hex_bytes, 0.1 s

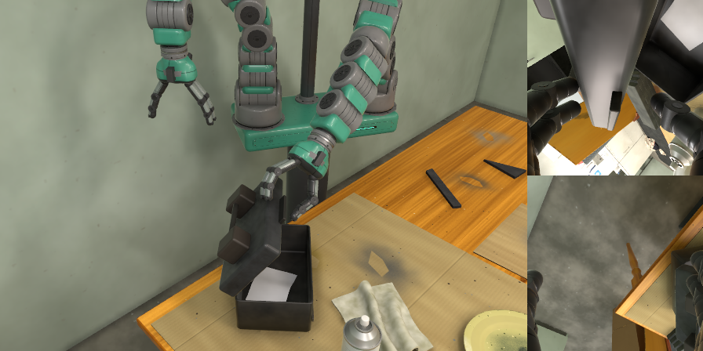R -200 514 1032, 0 100 0, 98 0 -18, 126, tips 0 -75 146, 12 74 147, -12 74 147. L 38 607 801, -54 58 -61, 74 67 0, 63, tips 0 41 146, 12 -40 147, -12 -39 146. Camera 841, 0 56 83, 100 0 0

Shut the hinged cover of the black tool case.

8008008008008008000008008008008008008008008008007C38C58188327EA71F7F28008008008008008008007EF7FF
